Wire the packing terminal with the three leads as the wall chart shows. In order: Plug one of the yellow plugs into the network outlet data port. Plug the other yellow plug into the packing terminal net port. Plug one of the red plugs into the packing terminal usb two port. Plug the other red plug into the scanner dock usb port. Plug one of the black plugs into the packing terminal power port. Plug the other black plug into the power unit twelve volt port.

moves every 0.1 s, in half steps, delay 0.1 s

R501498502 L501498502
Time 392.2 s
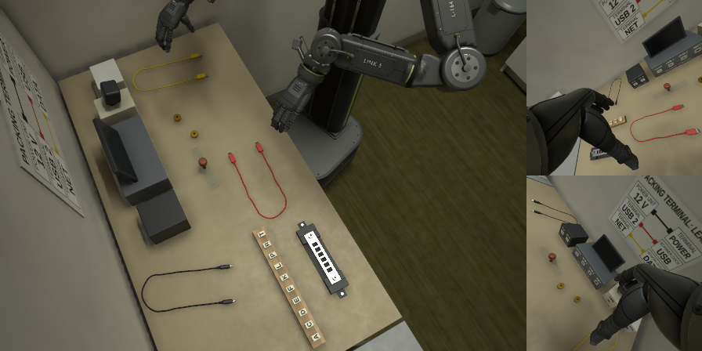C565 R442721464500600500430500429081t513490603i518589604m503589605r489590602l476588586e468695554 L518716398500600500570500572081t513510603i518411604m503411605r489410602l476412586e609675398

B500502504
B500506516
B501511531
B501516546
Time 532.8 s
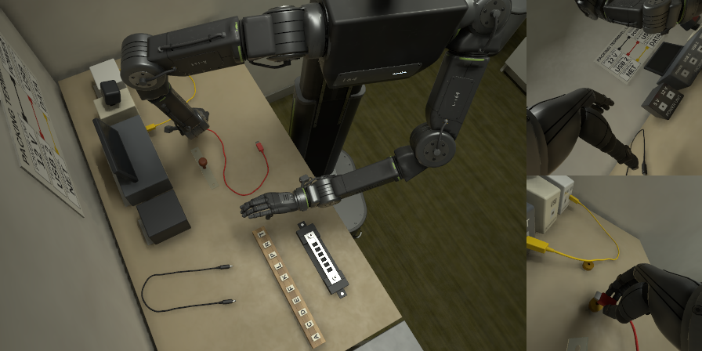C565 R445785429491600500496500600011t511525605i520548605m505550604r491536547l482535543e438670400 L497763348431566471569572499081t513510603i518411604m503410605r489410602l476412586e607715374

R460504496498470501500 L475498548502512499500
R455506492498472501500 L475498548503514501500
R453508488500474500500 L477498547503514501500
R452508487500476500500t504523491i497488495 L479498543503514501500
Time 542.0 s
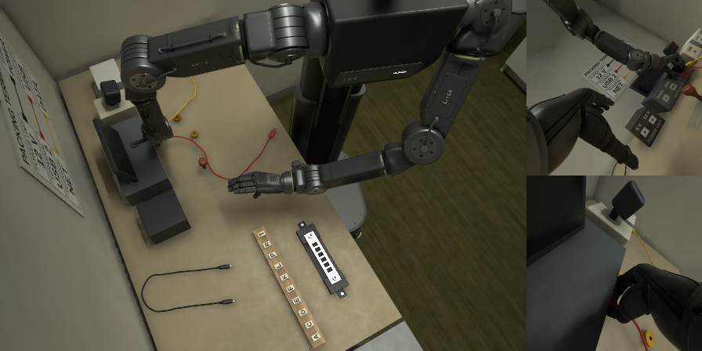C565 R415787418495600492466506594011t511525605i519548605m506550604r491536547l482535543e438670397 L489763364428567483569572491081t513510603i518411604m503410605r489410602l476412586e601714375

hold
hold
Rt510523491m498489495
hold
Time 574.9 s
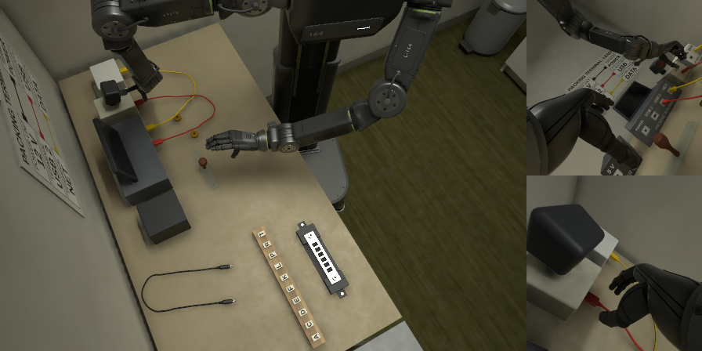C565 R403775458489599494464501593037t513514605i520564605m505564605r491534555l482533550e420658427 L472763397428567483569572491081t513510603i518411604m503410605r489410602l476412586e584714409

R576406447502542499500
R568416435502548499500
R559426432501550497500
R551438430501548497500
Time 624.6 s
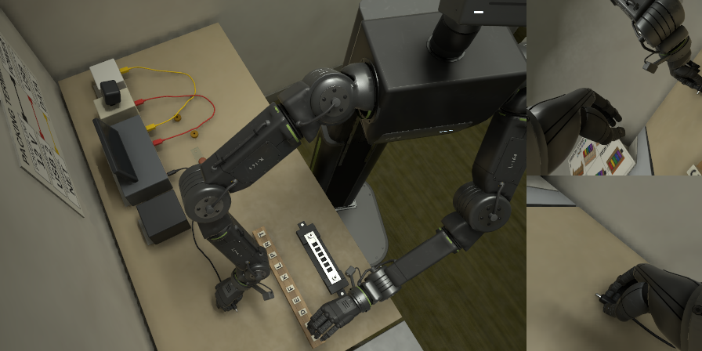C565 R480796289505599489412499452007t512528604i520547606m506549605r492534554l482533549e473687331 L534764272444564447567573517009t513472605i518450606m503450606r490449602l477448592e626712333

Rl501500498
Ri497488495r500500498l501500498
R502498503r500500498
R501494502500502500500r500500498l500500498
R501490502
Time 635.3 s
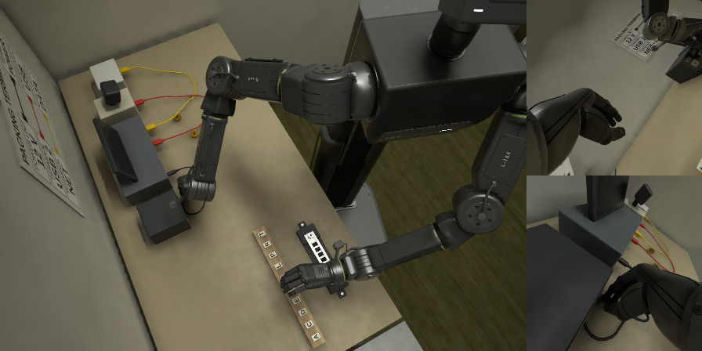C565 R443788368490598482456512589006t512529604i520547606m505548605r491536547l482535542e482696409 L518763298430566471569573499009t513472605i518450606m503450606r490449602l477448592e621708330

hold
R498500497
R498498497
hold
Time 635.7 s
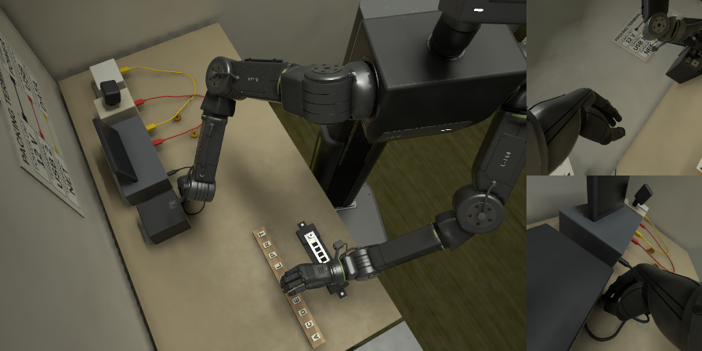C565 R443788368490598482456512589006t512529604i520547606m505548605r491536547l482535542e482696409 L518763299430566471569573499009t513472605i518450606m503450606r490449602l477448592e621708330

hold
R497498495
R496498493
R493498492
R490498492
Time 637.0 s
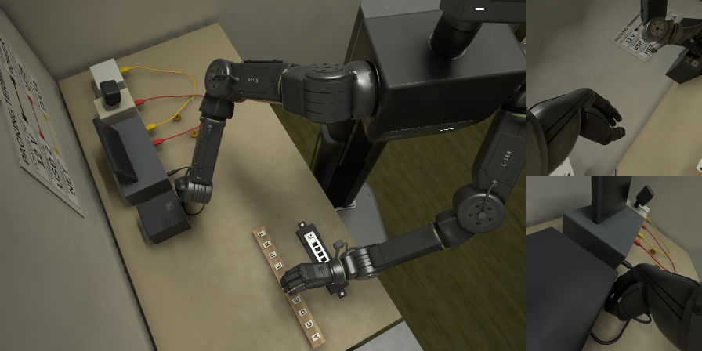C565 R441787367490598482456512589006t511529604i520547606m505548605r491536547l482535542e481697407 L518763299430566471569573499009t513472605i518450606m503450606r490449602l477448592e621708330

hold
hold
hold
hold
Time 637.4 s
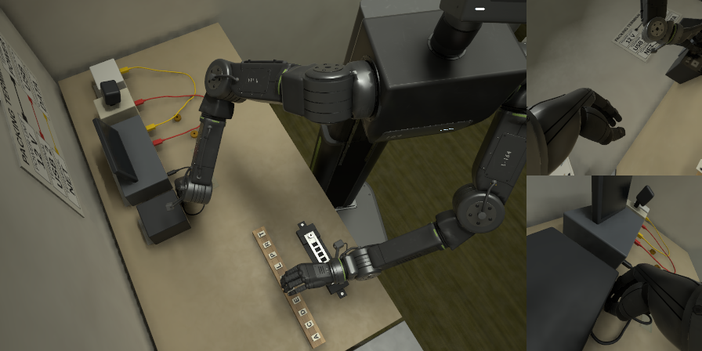C565 R441788366490598482456512589006t511529604i520547606m505548605r491536547l482535542e481697407 L518763299430566471569573499009t513472605i518450606m503450606r490449602l477448592e621708330

R492502491
hold
hold
hold
R492502491t507522491
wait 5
R493502492
R496502493t508522491i497485493
R498502497
R501502497
R503500501
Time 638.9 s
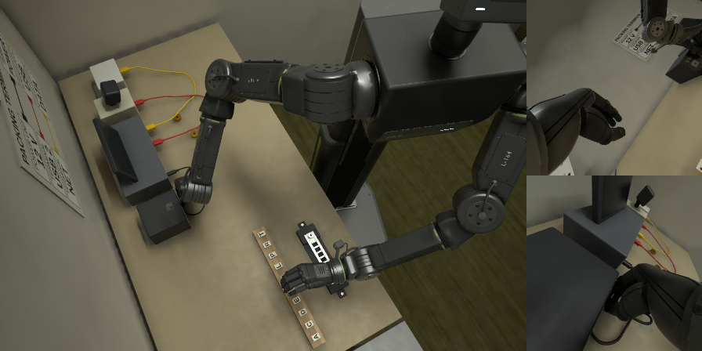C565 R441788366490598482456512589006t511529604i519547606m505548604r491536547l482535542e482697407 L518763299430566471569573499009t513472605i518450606m503450606r490449602l477448592e621708330

R505500501
R507500503
R507500503
R507500503
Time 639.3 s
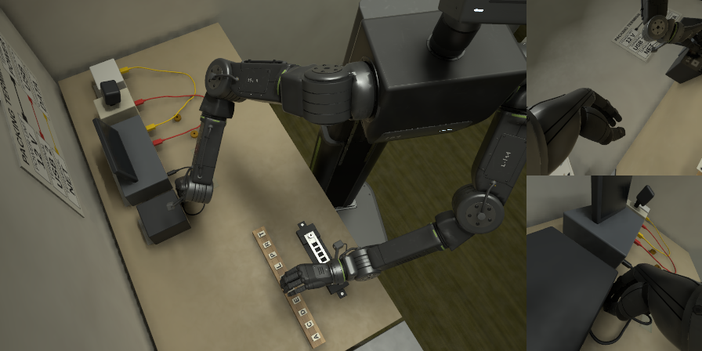C565 R442788367490598482456512589006t513529604i519547606m505548604r491536547l482535542e482696408 L518763298430566471569573499009t513472605i518450606m503450606r490449602l477448592e621708330

R507500503
hold
hold
Rt504517494i498489496m499494498
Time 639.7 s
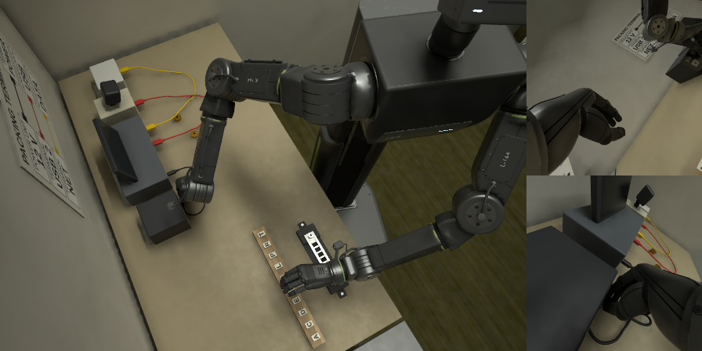C565 R442788367490598482456512589006t514529604i519547606m506548604r491536547l482535542e482696408 L518763298430566471569573499009t513472605i518450606m503450606r490449602l477448592e621708330

Rt501506498i499496498m500498499
Rt500499500i500501500m500501500
Rt500499500i500501500
Rt500498500i500501500m500502500
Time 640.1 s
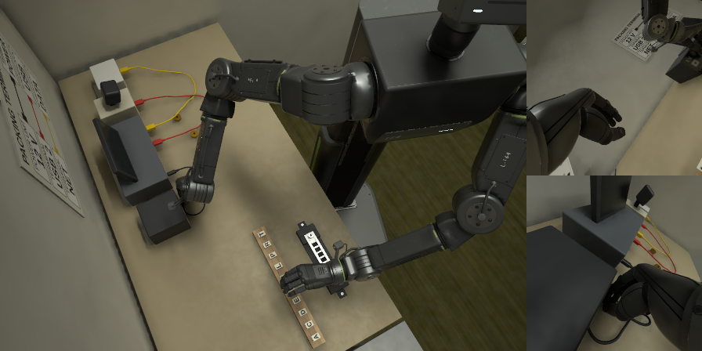C565 R442788367490598482456512589010t514527605i520549606m506549605r491536547l482535542e482696408 L518763298430566471569573499009t513472605i518450606m503450606r490449602l477448592e621708330

Rt500498500i500502500m500502500
Rt499495500i500507500m500506500r500499501l500499501
Rt499490500i500512500m500511500l501498502
Rt499490499i500513499m500512500r500498505l500499504
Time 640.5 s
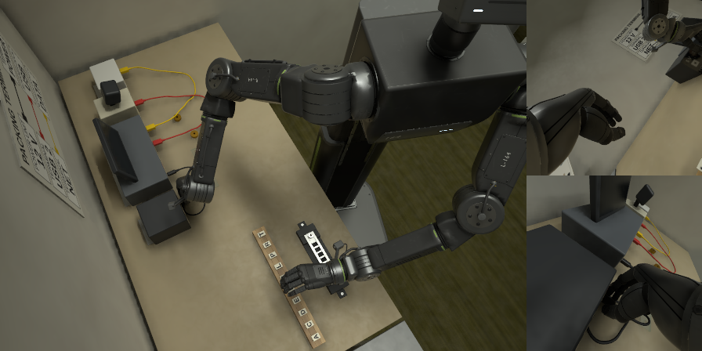C565 R442788367490598482456512589021t513522605i520556606m506555605r491535548l482534543e482697408 L518763298430566471569573499009t513472605i518450606m503450606r490449602l477448592e621708330

Rt500493499i500508499r500499503l500499503
Rt500496500r500499506l500499505
hold
hold
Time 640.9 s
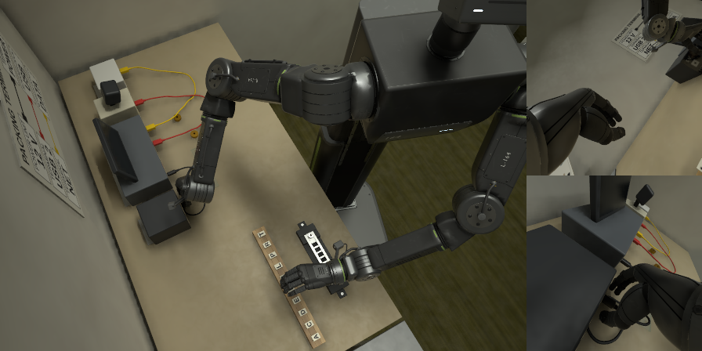C565 R442788367490598482456512589037t513514604i520564605m506564605r492534555l482532549e482697408 L518763298430566471569573499009t513472605i518450606m503450606r490449602l477448592e621708330

Rr500500502
Rr500500501
Rt500501500l500500501
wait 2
R507490503500498500500 L504496502t500505500i500495500m500495500r500495500l500495500
R513478506499494498500 L505492504t500510500i500489500m500490500r500491500l500489500
R521462508496492498500 L508488505502502499500t500515500i500485500m500485500r500486500l499485500
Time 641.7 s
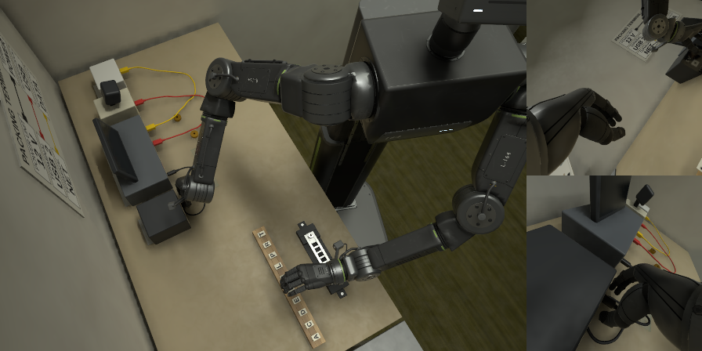C565 R443787367490598482455512589037t513515604i520564605m506564605r492534555l482532550e482696409 L518763298430566471569573499014t513474605i518448606m503447606r489447602l477445592e622708329

R528448509494488494500 L509484506t500517500i500483500m500484500r500483500l499483500
R536440506493484492500e528472553 L509482506t500518500i500483500m500482500r500486500l501486499
R544438504491480489500e545482559 L509480506501502502500t500519500i500482500m500482500r500483500l501487497
R548440499488476488500 L509478506501504502500t500518499i500484499m500482500r500481500l501489495
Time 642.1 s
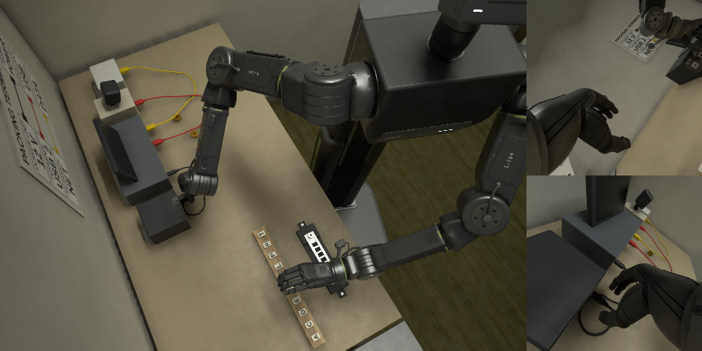C565 R448779368495597478449517584036t513515604i520564605m506564605r492534555l482532550e486691416 L519760299430566472569572499062t512498605i518423606m503423606r489426603l477423591e625708328

R553440496487474489500e552480555 L511476507t500513498i500489498m500487499r500487499l500490495e523500495
R556444496486474488500e564490552 L510476508i500494498r500491499l500493496
R559446497486474488500e580502552 L508476509502502499500
R562446502486476488500e591508550 L510476508502502499500
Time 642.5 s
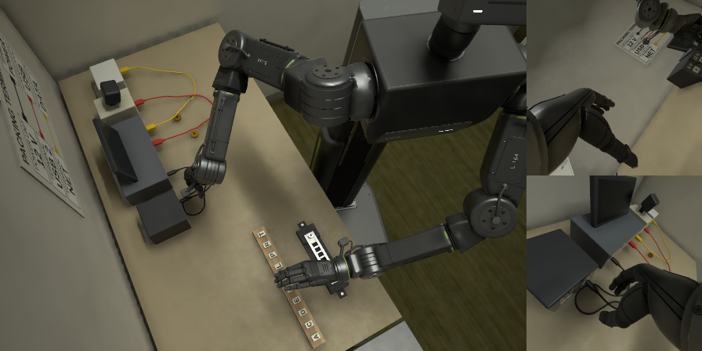C565 R456771367504596472441525577036t513515604i520564605m506564605r492534555l482532550e495689425 L520757300430566474569572498081t512510603i518414605m503411605r489411602l477416588e629708327

R564446506486478488500e598508546 L509476506l499496498
R568448508485480486500e602508541 L509476506501502502500
R572450510485482486500e603506536 L508478505503504501500
R574452511485484486500e605504530 L509478506
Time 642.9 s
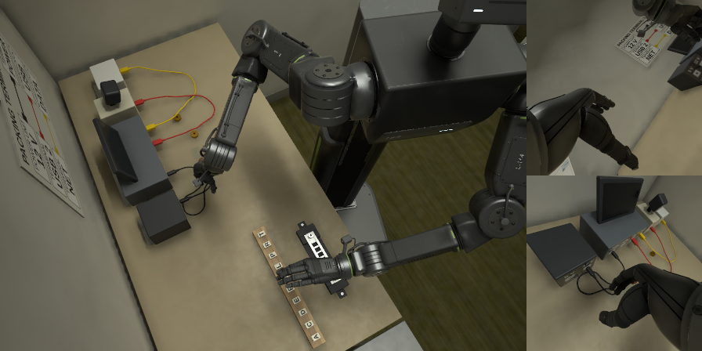C565 R467762367516592465434536566036t513515604i520564605m506564605r492534555l482532550e510690432 L521753301430567475569572498081t512510603i518414605m503410605r489410602l476412586e632707326

R578452514486484485500e606502525 L509478506
R574454514487484487500e603498520 L509478506
R568458515487486487500e594498513 L509478506501502502500
R555466514491488489500e578496509 L508482505
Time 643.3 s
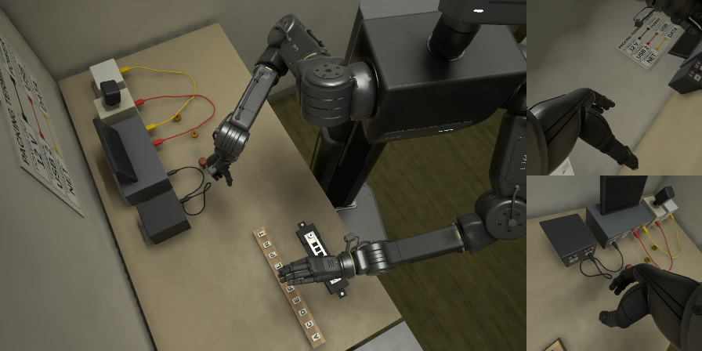C565 R477755369524589461432544558036t513515604i520564605m506564605r492534555l482532550e526690435 L522750302429567477569572498081t512510603i518414605m503410605r489410602l476412586e635706326

R543474509492490491500 L505486504
R529484506e536498502
hold
hold
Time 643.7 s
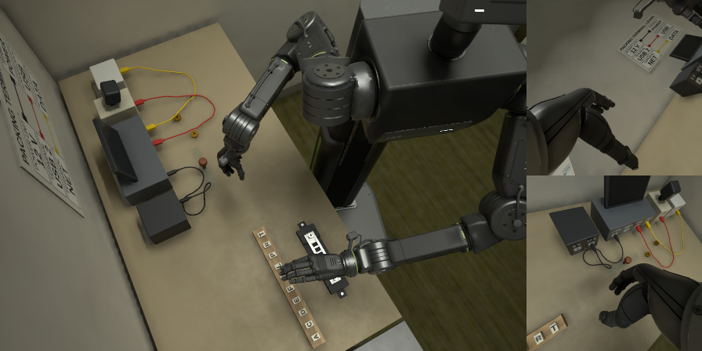C565 R484751370530586459431549553036t513515604i520564605m506564605r492534555l482532550e533689436 L523749302429567477569573498081t512510603i518414605m503410605r489410602l476412586e636706325

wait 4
L503500501
L502500499
hold
hold
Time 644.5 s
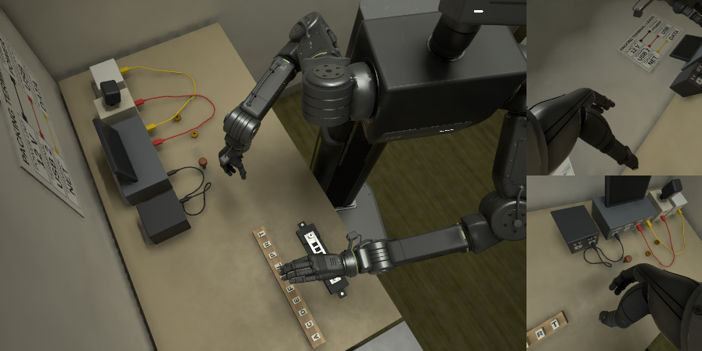C565 R484751370530586459431550553036t513515604i520564605m506564605r492534555l482532550e534690436 L523748302429566477569573498081t512510603i518414605m503410605r489410602l476412586e636706325

hold
hold
hold
hold
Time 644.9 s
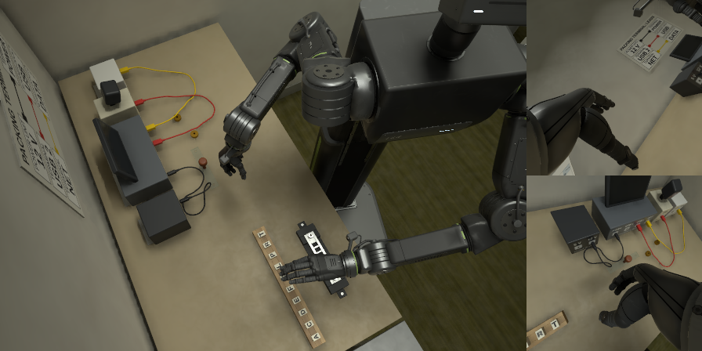C565 R484751370530586459431550553036t513515604i520564605m506564605r492534555l482532550e534690436 L523749302429567477569573498081t512510603i518414605m503410605r489410602l476412586e636706325

hold
hold
hold
hold
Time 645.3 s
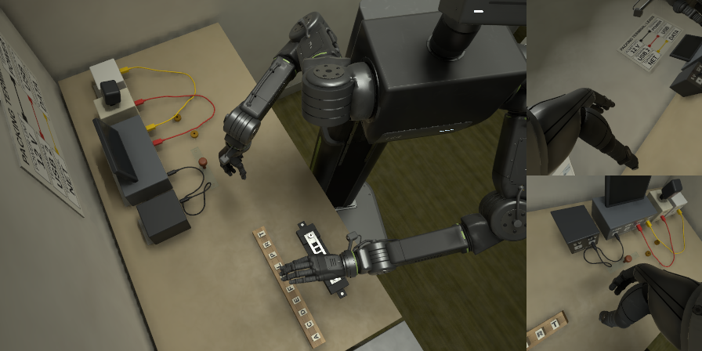C565 R484751370530586459431550553036t513515604i520564605m506564605r492534555l482532550e534690436 L523749302429567477569573498081t512510603i518414605m503410605r489410602l476412586e636706325

done
